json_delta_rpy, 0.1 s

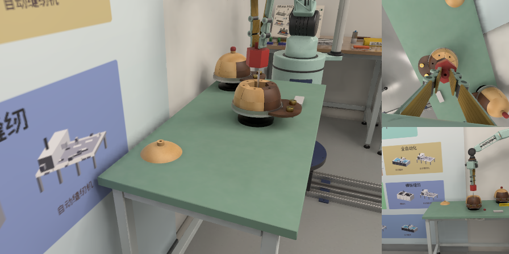R 764 -302 305, -1 -1 -100, -72 -69 2, 25. Base. Camera 1923 -397 512, -90 -12 -43, -12 99 -2

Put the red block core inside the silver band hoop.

{"arm": {"position": {"x": 0.8, "y": 2.4, "z": -2.3}, "rotation": {"roll": 0.0, "pitch": 0.1, "yaw": -0.2}, "grip": 0.00}}
